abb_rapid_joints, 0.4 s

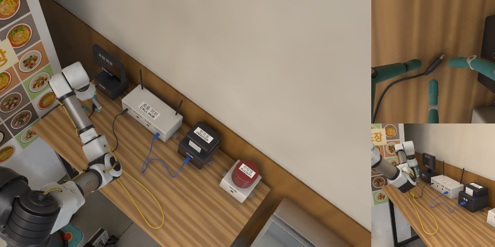R joints 44 1 -56 95 30 -109 101, 564 92 30, 17 3 -99, 78 -62 11, 40, tips 0 -27 203, 29 17 200, -15 9 200. Torso joints 366. Base. Camera -18 -569 1335, 48 18 -86, 49 -86 10
MoveAbsJ [44.0,1.1,-56.2,94.8,30.1,-109.1,100.8], vmax, fine, tool0;
g_MoveTo 39.5;
Set_thumb [0.0,-27.1,203.1];
Set_index [29.1,17.1,199.7];
Set_middle [-14.9,9.4,200.0];
Set_torso [366.0];
Set_base [0.0,0.0,0.0];

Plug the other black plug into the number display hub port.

MoveAbsJ [46.5,1.8,-56.3,91.5,37.7,-109.1,87.9], vmax, fine, tool0;
g_MoveTo 39.6;
Set_index [29.2,17.0,199.7];
Set_middle [-14.2,10.2,199.9];
